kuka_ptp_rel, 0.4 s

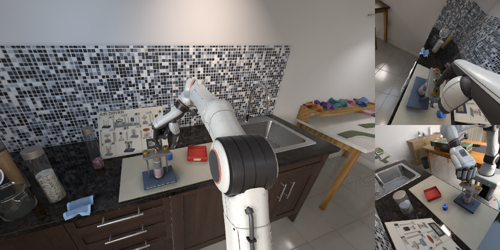R joints 4 21 70 4 103 -118, 638 96 196, 0 -1 -100, 17 99 -1, 22, tips 22 37 177, 21 97 178, 9 62 102, -14 57 93, -30 55 83. Torso joints 430. Camera 31 136 618, 86 -20 -46, -23 -97 0

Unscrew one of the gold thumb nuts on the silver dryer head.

PTP_REL {A1 -1.90, A2 -11.53, A3 15.03, A4 4.81, A5 -26.61, A6 36.03}
GRIP(21.1)
SET_middle({middle_x 0.0, middle_y 0.0, middle_z 1.1})
